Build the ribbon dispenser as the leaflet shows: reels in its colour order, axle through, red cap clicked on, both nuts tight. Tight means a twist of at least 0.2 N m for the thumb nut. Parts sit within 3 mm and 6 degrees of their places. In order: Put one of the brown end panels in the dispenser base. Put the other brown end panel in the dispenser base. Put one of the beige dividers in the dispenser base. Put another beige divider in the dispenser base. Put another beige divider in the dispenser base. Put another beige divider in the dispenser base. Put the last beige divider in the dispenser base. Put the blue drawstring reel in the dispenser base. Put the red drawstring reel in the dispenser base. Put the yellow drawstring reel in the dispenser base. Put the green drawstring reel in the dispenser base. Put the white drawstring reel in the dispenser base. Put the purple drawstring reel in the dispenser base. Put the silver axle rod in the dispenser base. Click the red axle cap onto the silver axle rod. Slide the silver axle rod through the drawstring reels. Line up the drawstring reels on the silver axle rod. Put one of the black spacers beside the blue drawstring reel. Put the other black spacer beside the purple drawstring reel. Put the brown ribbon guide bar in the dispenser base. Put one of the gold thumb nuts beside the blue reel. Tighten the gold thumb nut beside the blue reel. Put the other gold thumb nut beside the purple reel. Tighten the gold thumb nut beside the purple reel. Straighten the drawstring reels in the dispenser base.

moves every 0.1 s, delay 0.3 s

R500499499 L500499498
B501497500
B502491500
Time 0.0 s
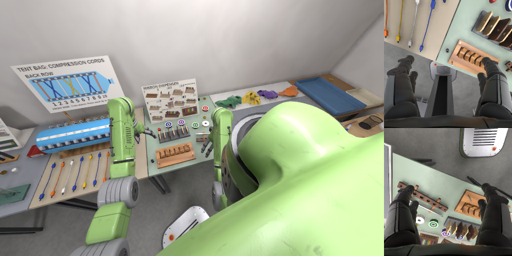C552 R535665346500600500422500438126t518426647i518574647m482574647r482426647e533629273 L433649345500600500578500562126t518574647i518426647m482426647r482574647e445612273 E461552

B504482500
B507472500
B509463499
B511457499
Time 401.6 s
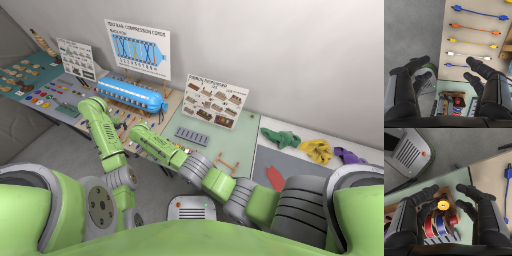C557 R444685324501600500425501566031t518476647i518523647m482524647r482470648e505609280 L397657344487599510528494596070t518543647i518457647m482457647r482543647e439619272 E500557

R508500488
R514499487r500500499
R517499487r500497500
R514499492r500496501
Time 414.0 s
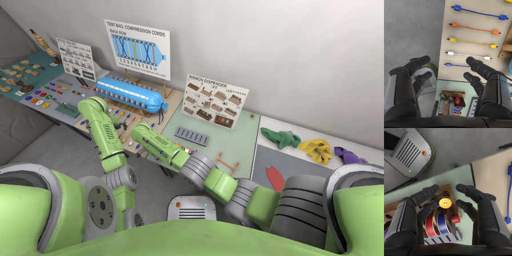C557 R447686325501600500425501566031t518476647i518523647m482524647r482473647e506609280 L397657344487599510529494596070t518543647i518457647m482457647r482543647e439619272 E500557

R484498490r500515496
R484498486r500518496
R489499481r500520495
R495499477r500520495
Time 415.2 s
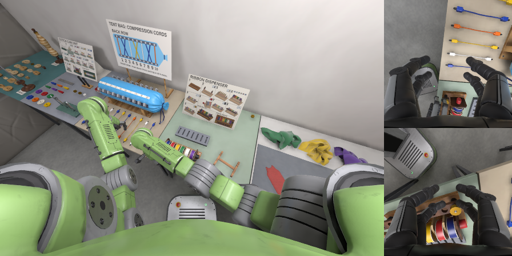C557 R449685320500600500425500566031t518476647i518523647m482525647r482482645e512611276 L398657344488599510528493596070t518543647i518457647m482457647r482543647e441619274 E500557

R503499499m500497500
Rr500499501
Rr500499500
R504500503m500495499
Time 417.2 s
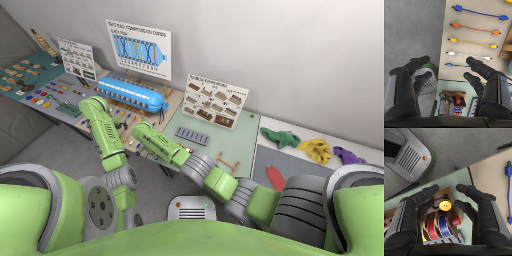C557 R446685325498600497428501570031t518476647i518523647m482522646r482461649e508608282 L398657345487599510529494596070t518543647i518457647m482457647r482543647e441619274 E500557

R497501504r500533491
R493500504r500534490
R492499504r500532489
R493498501r500528489
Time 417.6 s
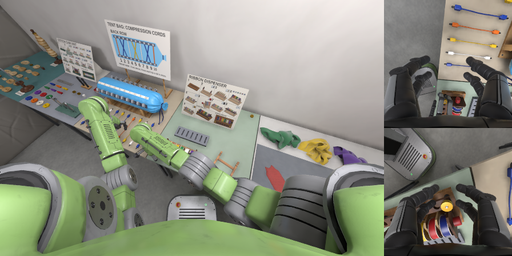C557 R445686324500600498427501568031t518476647i518523647m482523646r482468648e506608281 L398657344487599510528494596070t518543647i518457647m482457647r482543647e440619274 E500557

R496498498
R502496494
R511497489r500508497e513511489 Le500499500
R515499485r500488506
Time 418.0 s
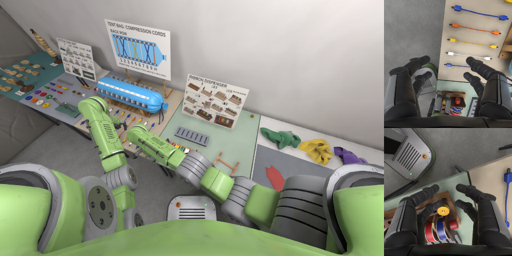C557 R443686323500600499426501567031t518476647i518523647m482523646r482485644e505607280 L398657344487599510528494596070t518543647i518457647m482457647r482543647e440619273 E500557

R514499486r500480509
R511500494r500480508
R508501503r500487504
R504500507
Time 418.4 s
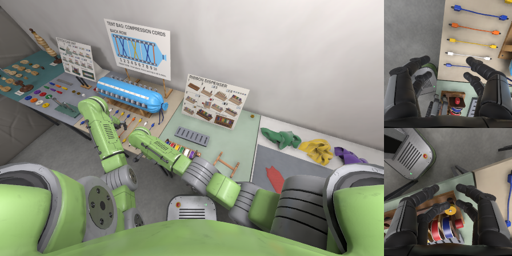C557 R446685318500600500425500566031t518476647i518523647m482524646r482493641e509611275 L398657344487599510528494596070t518543647i518457647m482457647r482543647e440618272 E500557

R503500508m500499500
R504500508
R506500507m500498500r500499500
R507500506
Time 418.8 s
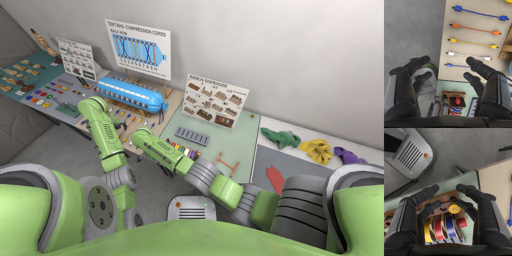C557 R449686320500600500425500566031t518476647i518523647m482525646r482477647e512612275 L398657344488599510528494596070t518543647i518457647m482457647r482543647e440619273 E500557

R509500508m500496500
R512500509
R516500511
R517500514m500495499
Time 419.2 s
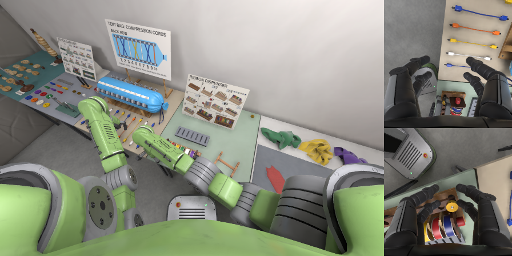C557 R449685322498600499425500566031t518476647i518523647m482526647r482476647e512611277 L398657344488599510528494596070t518543647i518457647m482457647r482543647e441619273 E500557

R516501519
R511500523m500494499
R507500526m500495499
R505501522m500498499r500506499
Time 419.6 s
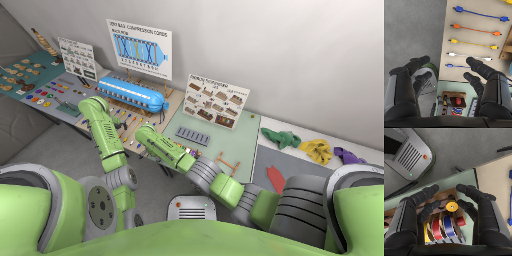C557 R450685324497600498426499568031t518476647i518523647m482525647r482474647e514612279 L399657345488599511528493596070t518543647i518457647m482457647r482543647e442619274 E500557

R505501516m500502500r500512498
R506502511r500517497
R507502508r500521496
R506502505r500524495
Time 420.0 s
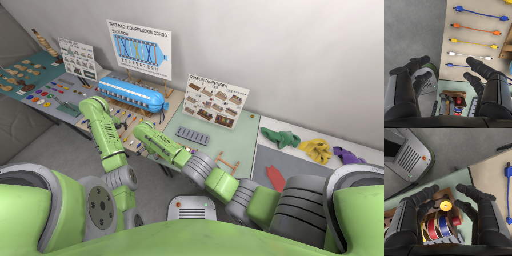C557 R447685327498600497428500570031t518476647i518523647m482521646r482462649e510609283 L399657345488599511528493596070t518543647i518457647m482457647r482543647e442619275 E500557

R504501504r500526494
R501501504r500527494
R497501504r500528493
R494500504r500529492
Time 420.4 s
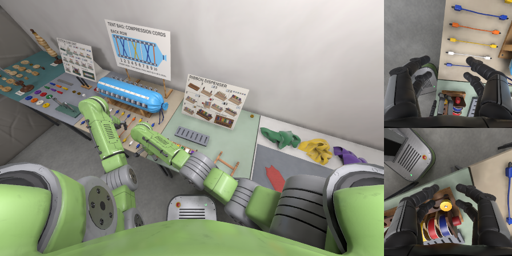C557 R446685325499600498427501569031t518476647i518523647m482523647r482464648e508609281 L398657344487599510528494596070t518543647i518457647m482457647r482543647e440619274 E500557

R492499504r500528491
R492498501r500526491
R495498497
R502497493
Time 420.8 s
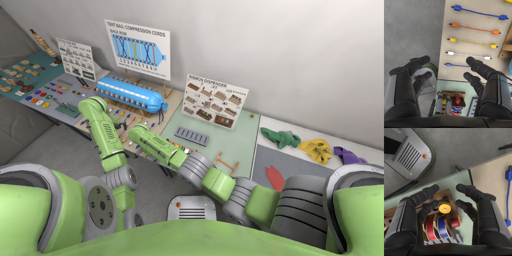C557 R443686324500600498426501567031t518476647i518523647m482523647r482476646e505608280 L398657344487599510528494596070t518543647i518457647m482457647r482543647e440619273 E500557

R511499489r500508497
R515500486r500491504
R515499487r500483507
R512499494r500482507
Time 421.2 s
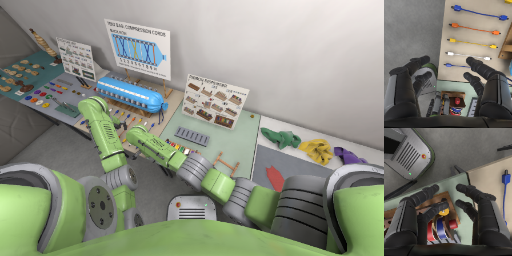C557 R443685321500600500425500566031t518476647i518523647m482523647r482496639e505608278 L398657344488599510528494596070t518543647i518457647m482457647r482543647e440618272 E500557

R508500503
R505501508r500494501
R503500509
R503500508
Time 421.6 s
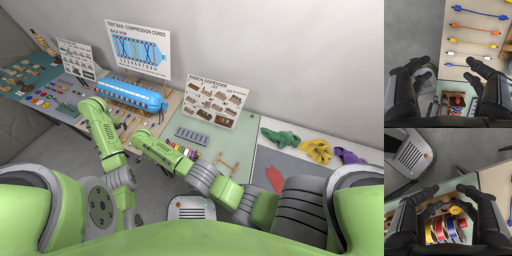C557 R448685319499600500425499566031t518476647i518523647m482525647r482479646e511611275 L398657344487599510528494596070t518543647i518457647m482457647r482543647e440619273 E500557

R504500508
R503500509m500497499
R502500511
R503500510r500503500
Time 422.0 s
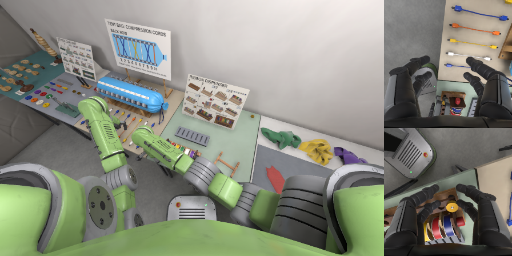C557 R449685321499600499425500566031t518476647i518523647m482526647r482475647e511611276 L398657344488599510528494596070t518543647i518457647m482457647r482543647e440618272 E500557

Rm500500501r500506499
Rm500501501r500508499
Rm500501500r500510499
Rr500511498
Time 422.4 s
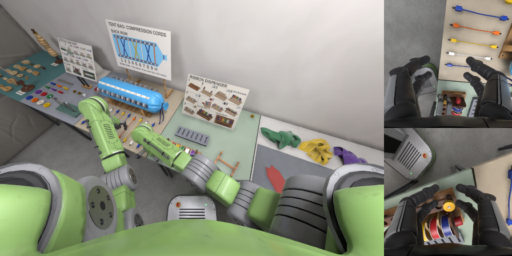C557 R448685324499600499426500567031t518476647i518523647m482523646r482470647e510610279 L398657344488599510528494596070t518543647i518457647m482457647r482543647e441619274 E500557

R505500504r500512498
R504500503t500497500i500503500m500503500r500510498
R503499502t500496500i500505500m500504500r500508498
R503498502i500504500r500508497
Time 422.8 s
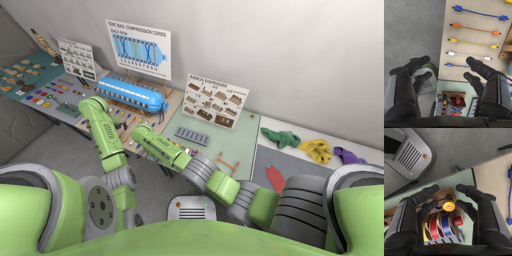C557 R448685323499600499426500568031t518476647i518523647m482524646r482471648e510610279 L398657344488599510528494596070t518543647i518457647m482457647r482543647e441619273 E500557

hold
R501498501r500502499
Rr500495501
hold
